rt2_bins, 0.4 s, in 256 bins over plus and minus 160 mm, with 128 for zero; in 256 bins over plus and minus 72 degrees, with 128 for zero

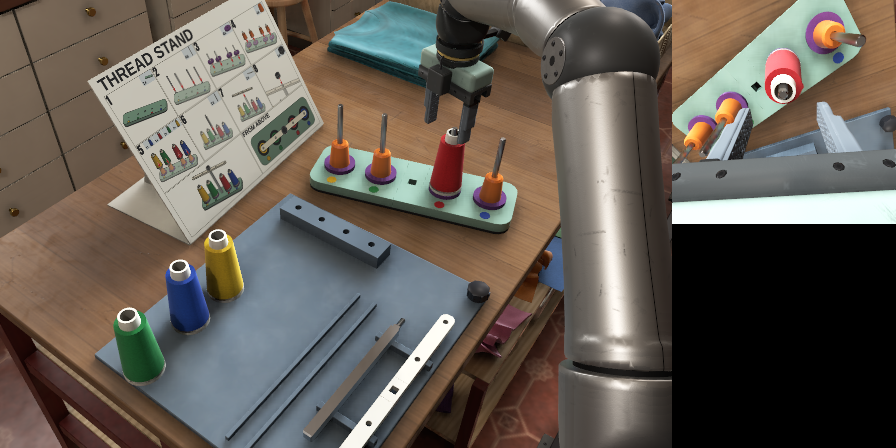R 467 -483 169, -1 0 -100, -96 27 1, 64. Base. Camera 103 335 762, 42 -60 -68, -81 -59 1

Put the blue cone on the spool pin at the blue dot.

0 149 190 146 128 128 123 106 128 128 128
